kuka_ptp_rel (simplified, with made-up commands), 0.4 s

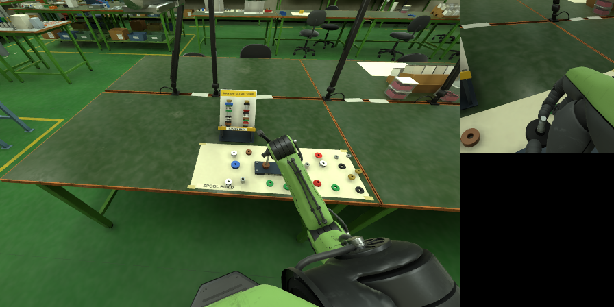R joints 12 27 113 -90 78, 546 -340 125, 40 17 -90, 40 -92 0, 17, tips 17 24 107, 18 68 108, 6 45 63, -10 43 56. Torso joints 649. Base. Head -18 48. Camera 125 -25 663, 64 -21 -74, -31 -95 0

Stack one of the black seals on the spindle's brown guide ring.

PTP_REL {A1 -5.17, A2 -1.43, A3 -7.74, A4 14.22, A5 -1.71}
GRIP(2.0)
SET_thumb({thumb_x 0.1, thumb_y 0.9, thumb_z -1.0})
